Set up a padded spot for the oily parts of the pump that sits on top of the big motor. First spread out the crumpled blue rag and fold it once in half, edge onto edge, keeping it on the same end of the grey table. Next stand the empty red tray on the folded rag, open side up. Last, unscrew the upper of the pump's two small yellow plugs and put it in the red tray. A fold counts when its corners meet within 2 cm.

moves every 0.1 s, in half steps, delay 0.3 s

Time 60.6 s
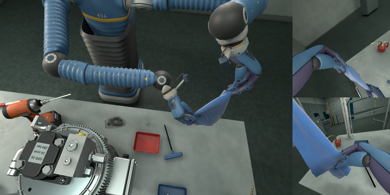C562 R565671313583554486484500401000t513536645i526543643m505547643r490542638e403643366 L578616315497597476402502520000t506462642i518455643m507450647r490458638e621603430

hold
hold
hold
hold
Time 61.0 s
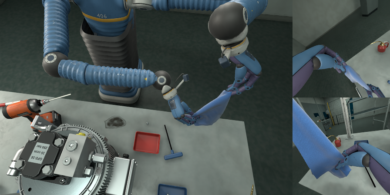C562 R565671313583554486484500401000t510536644i521545643m505549644r490542638e403643366 L578616315497597476402502520000t506462642i518455643m507450647r490458638e621603430

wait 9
R499490513497500503500 L516502509501506498500
R499482526492498507500 L534510518502514496500
R501476540489496510500 L552516526503522495500
R501474547488496512500e512470499 L562520528503526495500
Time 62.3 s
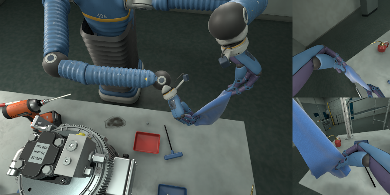C562 R565671313583554486484500401000t510536644i521545643m505549644r490542638e403643366 L578616315497597476402502520000t506462642i518455643m507450647r490458638e621603430

R500472548488496512500e512464499 L567524531505528494500
R499470550488496512500e513466500 L569526532505530494500
R500470553485494513500e517466501 L566526535503530493500
R500472553485494513500 L563530540501526494500
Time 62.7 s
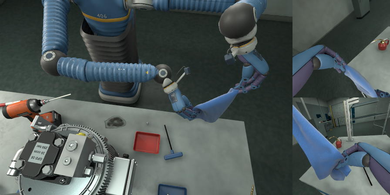C562 R565668320579559484486492401000t510535644i521545643m505549644r490542638e403638365 L589620319497598478406504533000t506462642i518455643m507450647r490458638e625612439

R501468555484494515500e518496504 L558532546500522496500
R501470560484494517500e518504504 L553536548500520496500
R503470561484494515500e524486505 L548536549500518496500
R503470556485496513500e524468505 L544536547499516497500
